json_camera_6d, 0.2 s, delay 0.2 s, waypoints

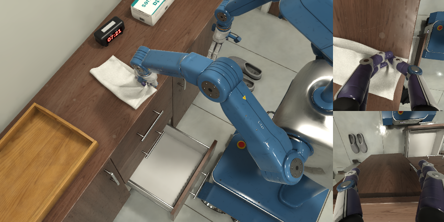R 229 -270 1412, 2 44 90, -54 76 -35, 126, tips 0 -75 146, 12 74 147, -12 74 147. L -78 -116 1318, 0 24 97, 86 50 -12, 0, tips 0 7 146, 12 2 146, -12 -8 147. Camera 1955, -2 -44 -90
{"right": {"position": [0.229, -0.270, 1.412], "rotation": [0.841, 0.478, -0.254, -0.541, 0.763, -0.354], "gripper": 0.126, "thumb": [0.000, -0.075, 0.146], "index": [0.012, 0.074, 0.147], "middle": [-0.012, 0.074, 0.147]}, "left": {"position": [-0.078, -0.116, 1.318], "rotation": [0.513, -0.833, 0.208, 0.859, 0.497, -0.125], "gripper": 0.000, "thumb": [0.000, 0.007, 0.146], "index": [0.012, 0.002, 0.146], "middle": [-0.012, -0.008, 0.147]}}

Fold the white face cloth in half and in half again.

{"right": {"position": [0.229, -0.270, 1.412], "rotation": [0.841, 0.478, -0.253, -0.540, 0.763, -0.355], "gripper": 0.126, "thumb": [0.000, -0.075, 0.146], "index": [0.012, 0.074, 0.147], "middle": [-0.012, 0.074, 0.147]}, "left": {"position": [-0.079, -0.117, 1.316], "rotation": [0.512, -0.833, 0.207, 0.859, 0.497, -0.125], "gripper": 0.016, "thumb": [0.000, 0.021, 0.145], "index": [0.012, -0.018, 0.147], "middle": [-0.012, -0.022, 0.147]}}
